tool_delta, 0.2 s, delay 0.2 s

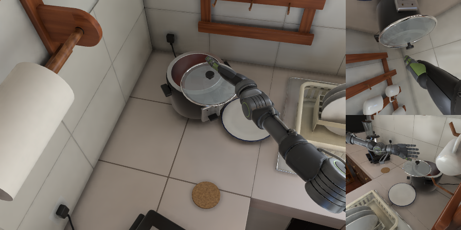R 132 737 769, 25 -33 91, -83 41 38, 23, tips 53 94 69, 28 129 90, 5 138 94, -19 133 87, -41 113 77. Camera 1979, -8 80 59, 100 10 0

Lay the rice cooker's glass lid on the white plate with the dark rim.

R500500500500500500529t510442537i498480515m502477516r504434514l506460516
